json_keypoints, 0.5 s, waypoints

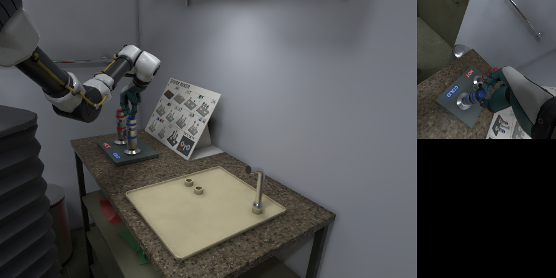R 590 -65 186, 0 0 -100, 42 91 0, 22, tips 15 28 124, 24 65 125, 6 66 125, -10 40 66, -21 39 60. Base. Camera -344 -701 512, 89 30 -36, 33 -94 5
{"arm": {"points": [589.9, -65.2, 306.5, 581.3, -84.0, 186.4, 599.1, -45.6, 186.6], "thumb": [14.6, 28.2, 124.1], "index": [23.6, 64.8, 125.4], "middle": [5.8, 66.3, 125.0], "ring": [-9.9, 40.3, 65.9], "little": [-21.2, 39.0, 59.5]}, "base": [0.0, 0.0, 0.000]}

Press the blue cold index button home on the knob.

{"arm": {"points": [590.2, -65.0, 309.3, 584.9, -76.9, 189.3, 596.2, -52.4, 189.4], "thumb": [14.7, 35.0, 124.1], "index": [23.7, 55.1, 125.5], "middle": [6.1, 56.7, 125.2], "ring": [-10.0, 40.6, 65.7], "little": [-20.9, 39.1, 59.7]}}
